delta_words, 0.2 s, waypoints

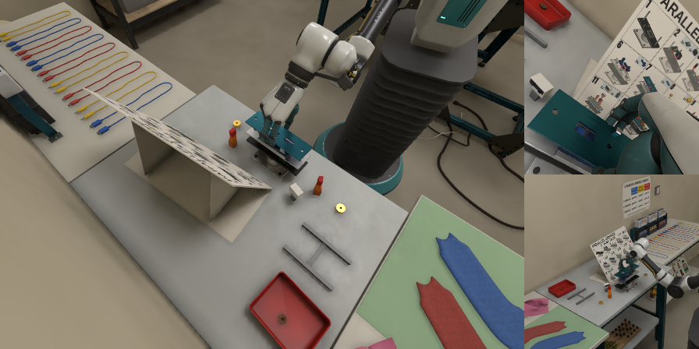R 55 503 417, -4 100 1, -68 -2 -74, 52, tips 15 14 124, 24 81 125, 6 82 125, -10 43 56, -22 42 51. Base. Camera 630, 2 87 50, 100 -2 0

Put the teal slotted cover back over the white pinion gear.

R right 1 down 3 tipaway 0 close 15t502526495i499487499m500488498r500500500l501500500 B500500500
